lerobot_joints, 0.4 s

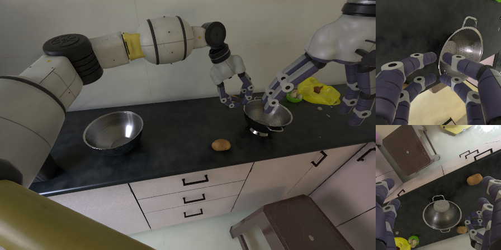R joints 102 29 -70 94 104 -115 -25, 649 -187 1181, 0 0 -100, -9 100 0, 202, tips 29 -117 235, 29 116 235, -29 116 235, -29 -116 235. L joints 101 22 -94 74 -71 64 -20, 877 11 1036, 18 -47 -86, 30 -81 50, 13, tips 30 21 234, 29 -17 233, -29 -17 234, -29 16 233. Torso joints 582. Camera 150 28 1455, 71 25 -66, 34 -94 0
{"right_j1.pos": 102.3, "right_j2.pos": 28.9, "right_j3.pos": -69.5, "right_j4.pos": 93.9, "right_j5.pos": 103.7, "right_j6.pos": -115.0, "right_j7.pos": -25.4, "right_grip.pos": 100, "right_thumb_x.pos": 29.5, "right_thumb_y.pos": -116.6, "right_thumb_z.pos": 234.7, "right_index_x.pos": 29.5, "right_index_y.pos": 116.4, "right_index_z.pos": 234.7, "right_middle_x.pos": -29.5, "right_middle_y.pos": 116.4, "right_middle_z.pos": 234.7, "right_ring_x.pos": -29.5, "right_ring_y.pos": -116.4, "right_ring_z.pos": 234.7, "left_j1.pos": 101.5, "left_j2.pos": 22.4, "left_j3.pos": -93.9, "left_j4.pos": 74.2, "left_j5.pos": -70.5, "left_j6.pos": 64.5, "left_j7.pos": -19.8, "left_grip.pos": 6, "left_thumb_x.pos": 29.5, "left_thumb_y.pos": 21.1, "left_thumb_z.pos": 233.7, "left_index_x.pos": 29.5, "left_index_y.pos": -17.1, "left_index_z.pos": 233.5, "left_middle_x.pos": -29.5, "left_middle_y.pos": -17.2, "left_middle_z.pos": 233.5, "left_ring_x.pos": -29.5, "left_ring_y.pos": 16.0, "left_ring_z.pos": 233.4, "t1.pos": 581.9}

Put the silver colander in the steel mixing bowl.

{"right_j1.pos": 102.3, "right_j2.pos": 28.9, "right_j3.pos": -69.6, "right_j4.pos": 93.8, "right_j5.pos": 103.7, "right_j6.pos": -115.1, "right_j7.pos": -25.4, "right_grip.pos": 100, "right_thumb_x.pos": 29.5, "right_thumb_y.pos": -116.6, "right_thumb_z.pos": 234.7, "right_index_x.pos": 29.5, "right_index_y.pos": 116.3, "right_index_z.pos": 234.7, "right_middle_x.pos": -29.5, "right_middle_y.pos": 116.3, "right_middle_z.pos": 234.7, "right_ring_x.pos": -29.5, "right_ring_y.pos": -116.3, "right_ring_z.pos": 234.7, "left_j1.pos": 101.4, "left_j2.pos": 22.2, "left_j3.pos": -93.9, "left_j4.pos": 73.7, "left_j5.pos": -70.2, "left_j6.pos": 64.8, "left_j7.pos": -20.2, "left_grip.pos": 2, "left_thumb_x.pos": 29.5, "left_thumb_y.pos": 15.3, "left_thumb_z.pos": 234.5, "left_index_x.pos": 29.5, "left_index_y.pos": -12.2, "left_index_z.pos": 234.5, "left_middle_x.pos": -29.5, "left_middle_y.pos": -12.0, "left_middle_z.pos": 234.6, "left_ring_x.pos": -29.5, "left_ring_y.pos": 11.0, "left_ring_z.pos": 234.6, "t1.pos": 581.9}
